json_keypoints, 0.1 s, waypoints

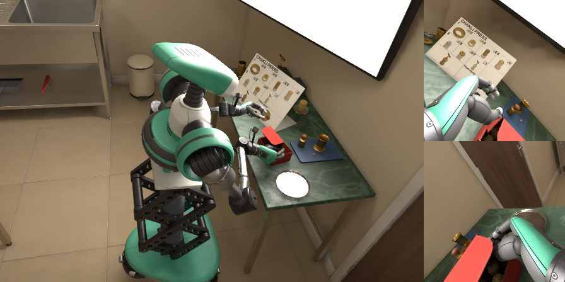R 519 50 860, 87 37 -32, 39 -92 -1, 0, tips 14 38 124, 24 51 126, 7 51 125, -10 43 56, -22 42 51. L 473 232 947, 82 -47 -33, -50 -87 1, 25, tips 15 -27 124, 24 -67 125, 6 -67 125, -10 -40 66, -21 -39 59. Base. Camera -182 -894 1920, 24 69 -68, 96 -25 10
{"right": {"points": [414.2, 4.8, 898.9, 514.6, 58.9, 860.3, 522.5, 40.5, 860.2], "thumb": [14.0, 38.1, 124.1], "index": [23.7, 50.8, 125.7], "middle": [6.5, 50.7, 125.2], "ring": [-9.9, 43.1, 56.1], "little": [-21.8, 41.7, 51.1]}, "left": {"points": [374.6, 289.1, 986.6, 461.4, 212.9, 947.1, 483.8, 251.9, 946.6], "thumb": [15.1, -26.8, 124.4], "index": [23.6, -66.8, 125.3], "middle": [6.5, -66.7, 125.5], "ring": [-10.0, -40.4, 65.8], "little": [-21.3, -39.1, 59.1]}, "base": [0.0, 0.0, 0.000]}

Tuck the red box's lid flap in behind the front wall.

{"right": {"points": [415.3, 4.3, 898.5, 515.5, 58.6, 859.6, 523.3, 40.2, 859.2], "thumb": [14.0, 46.1, 121.1], "index": [21.7, 44.8, 123.1], "middle": [6.3, 48.9, 124.3], "ring": [-10.0, 43.3, 56.0], "little": [-21.4, 41.7, 51.0]}, "left": {"points": [440.6, 275.9, 1012.3, 486.2, 177.5, 947.6, 540.0, 234.9, 946.0], "thumb": [15.1, -8.2, 124.4], "index": [23.6, -85.5, 125.3], "middle": [6.5, -85.7, 125.5], "ring": [-10.0, -40.4, 66.0], "little": [-21.1, -39.1, 59.2]}, "base": [-0.3, 0.1, -0.001]}
